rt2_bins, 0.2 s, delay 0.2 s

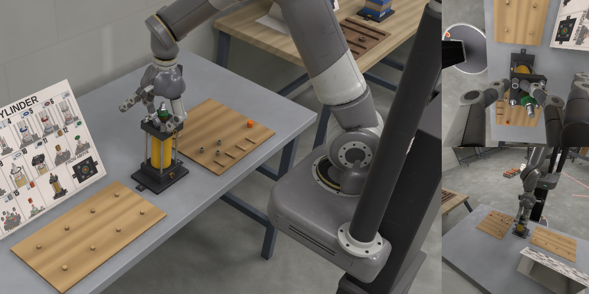R 559 63 220, -1 0 -100, 100 4 -1, 17, tips 0 -22 176, 30 118 163, 0 19 178, -30 121 160. Base. Camera -253 967 1101, 44 -65 -62, -78 -62 10

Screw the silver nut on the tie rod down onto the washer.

0 127 129 128 128 128 211 224 128 128 128 128 129 127 128 128 128 128 129 127 128 128 128
